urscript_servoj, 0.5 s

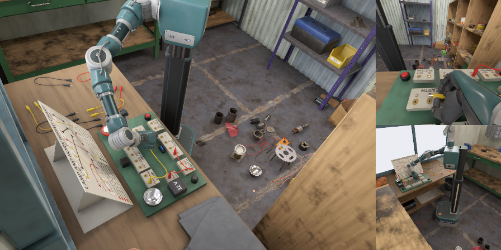R joints 70 16 -100 53 127 -88 -74, 462 -25 820, -49 -22 -84, -42 91 0, 8, tips 18 30 106, 18 64 108, 6 43 74, -10 40 66, -22 39 59. Torso joints 724. Base. Camera 1211 182 1791, -67 -3 -74, -19 97 14
servoj([1.2222, 0.2812, -1.7390, 0.9172, 2.2144, -1.5400, -1.2972])
rq_move(233)
set_thumb([0.018, 0.030, 0.106])
set_index([0.018, 0.064, 0.108])
set_middle([0.006, 0.043, 0.074])
set_ring([-0.010, 0.040, 0.066])
set_little([-0.022, 0.039, 0.059])
set_torso([0.724])
set_base([0.000, 0.000, 0.0000])

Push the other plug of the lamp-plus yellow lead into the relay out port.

servoj([1.2133, 0.1577, -1.7578, 0.7261, 2.1970, -1.6901, -1.3951])
rq_move(234)
set_thumb([0.018, 0.030, 0.107])
set_ring([-0.010, 0.040, 0.065])
set_little([-0.021, 0.039, 0.059])
